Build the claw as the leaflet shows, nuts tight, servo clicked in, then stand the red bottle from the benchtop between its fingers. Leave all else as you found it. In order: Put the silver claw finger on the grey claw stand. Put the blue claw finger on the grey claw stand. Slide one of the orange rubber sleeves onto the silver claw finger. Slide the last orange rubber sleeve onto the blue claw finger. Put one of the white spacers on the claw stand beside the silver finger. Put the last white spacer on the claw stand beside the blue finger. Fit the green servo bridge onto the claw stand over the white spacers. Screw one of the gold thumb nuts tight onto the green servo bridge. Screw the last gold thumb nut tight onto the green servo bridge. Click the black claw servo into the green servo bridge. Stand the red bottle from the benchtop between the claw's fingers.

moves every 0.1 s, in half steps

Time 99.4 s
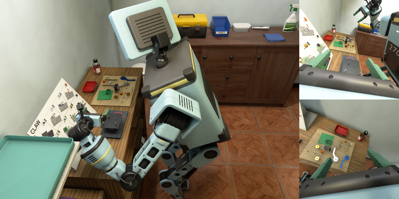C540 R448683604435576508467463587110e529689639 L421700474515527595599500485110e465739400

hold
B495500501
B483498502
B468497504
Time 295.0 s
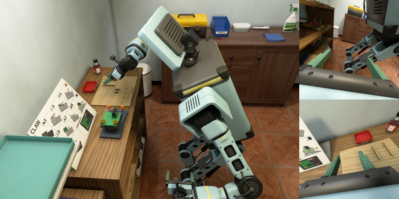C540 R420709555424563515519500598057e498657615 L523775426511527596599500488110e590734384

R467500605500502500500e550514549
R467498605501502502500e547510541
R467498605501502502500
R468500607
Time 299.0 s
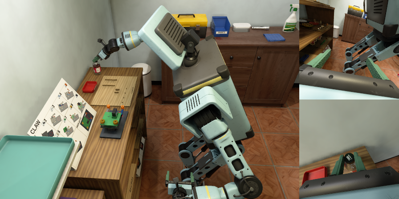C540 R386716636422559519524500597030e505670624 L523775426512527596599499488110e590734384

R508462480500498500500
R515458457500496500500
R528466432500492500500
R538478410500488500500
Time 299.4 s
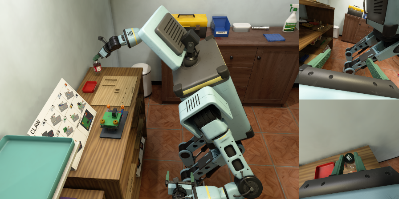C540 R391709625421559516520500598030e509665626 L523775426511527596599500488110e590734384

R544484402500488500500
R543484398498488501500
R543486398497488499500e517488507
R543486400499488498500e509484501
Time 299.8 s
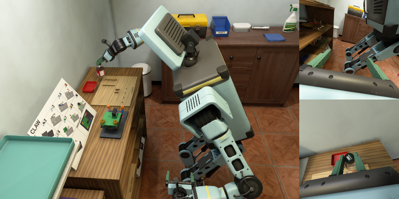C540 R400705603420559509511501599030e514663629 L523775426512527596599500488110e590734384

R544486397500488500500e504486499
R542486398500488500500
R543484400498486501500
R543486400499486498500
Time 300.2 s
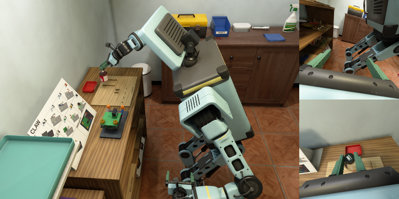C540 R409703584419559502503500600030e514661629 L523775426512527596599500488110e590734384

R543484400499488498500
R543484400500488500500
R543484400498488501500e476476476
R543484400498488501500e472470471
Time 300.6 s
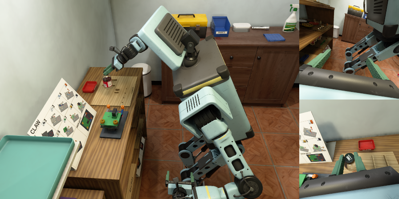C540 R420699559420559494493501600030e510657625 L523775426512527596599500488110e590734384

R541484400500488500500
R543486400500488500500
R543486400499488498500
R543484400500488500500
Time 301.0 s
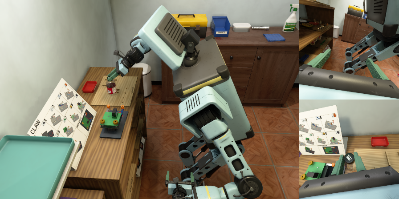C540 R429695537421559486484501599030e502651617 L523775426512527596599499488110e590734384

R543484400500488500500e461466443
R544486402500488500500e463464438
R539486407500488500500e466470442
R535488419500488500500e471478444
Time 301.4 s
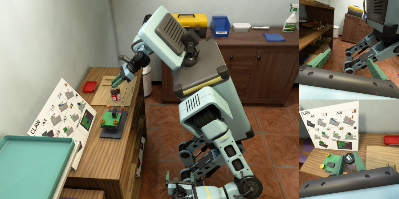C540 R437693518422559480476501597030e494644603 L523775426512527596599500488110e590734384

R523498448e479490463
R511510475e487498479
hold
hold
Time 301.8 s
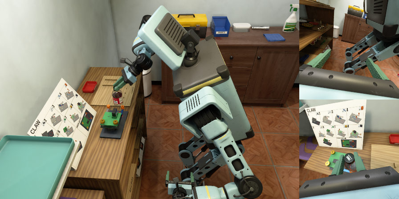C540 R441694511423559478473501596030e490643598 L523775426512527596599500488110e590734384

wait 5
R500500500
hold
R493504498
R484508497498498501500
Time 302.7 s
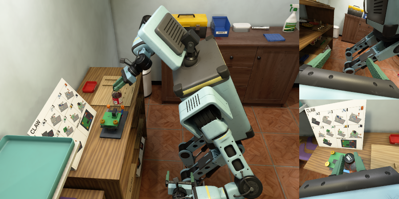C540 R440694511422559478473501596030e490643598 L523775426511527596599500488110e590734384

R479516494499498503500
R479528494499500503500
R486540496
R496548499
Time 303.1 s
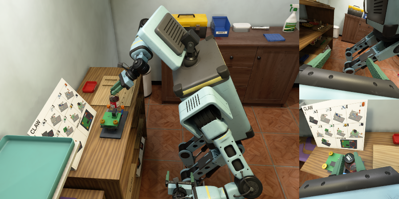C540 R436700510422558477473501596030e487648596 L523775426512527596599500488110e590734384

R500552500
R501554497
R501548497
R500540500
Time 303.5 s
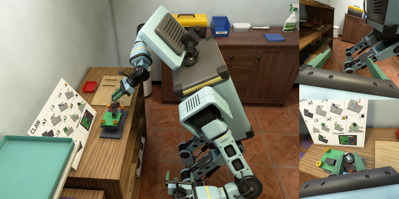C540 R436712510422558477473501596030e484655595 L523775426512527596599500488110e590734384

R500528500
R500518500
R500512500
R500512500
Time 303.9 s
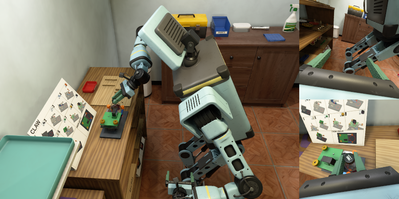C540 R436715510422558477473501596030e483658595 L523775426512527596599500488110e590734384

hold
hold
hold
R500506500499500498525
R500502500
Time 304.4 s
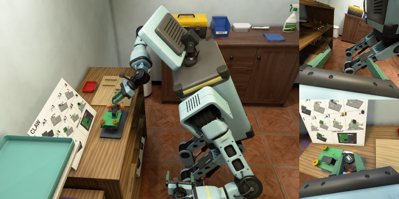C540 R436716510422558477473502596036e482658595 L523776426512527596599500488110e590734384

hold
hold
hold
hold
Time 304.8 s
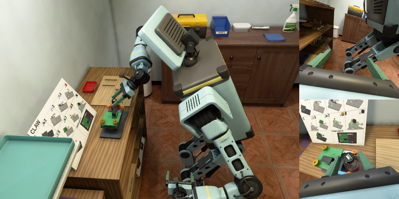C540 R436716510422558477473502596055e482658595 L523775426511527596599500488110e590734384

hold
hold
hold
R505492503
R512482505e508480506
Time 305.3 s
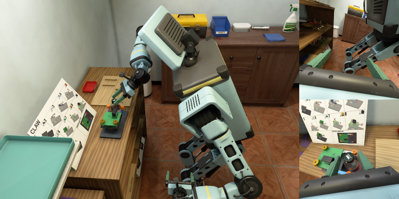C540 R436714510422558477473502596055e483658595 L523775426511527596599500488110e590734384

R523464507
R533450510
R542436514
R547428514
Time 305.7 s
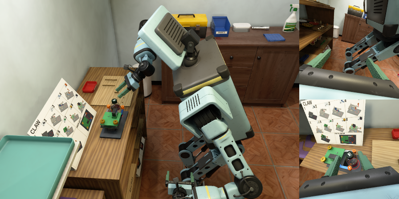C540 R444702512422558477473502596055e487650598 L523775426511527596599499488110e590734384

R549422514
R547424514
R542430512
R535442510e525484517
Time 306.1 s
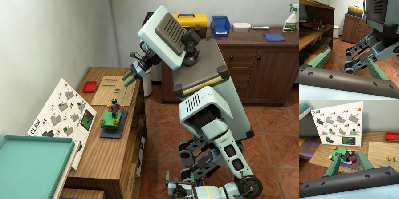C540 R454686515422558477473502596055e496640603 L523775426511527596599500488110e590734384

R523460507e513498515
R513476506
R505488503
hold
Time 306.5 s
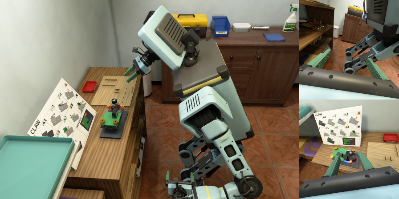C540 R457682516422558477473502596055e498639605 L523775426511527596599500488110e590734384

hold
hold
R500500500
hold
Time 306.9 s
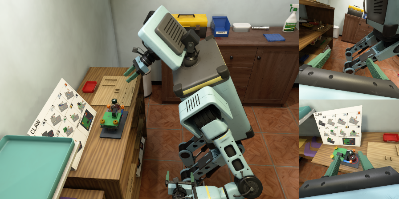C540 R457682516422558477473502596055e498639605 L523775426511527596599500488110e590734384

hold
hold
hold
hold
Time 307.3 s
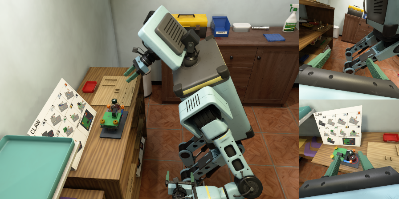C540 R457682516422558477473502596055e498639605 L523775426512527596599500488110e590734384

done
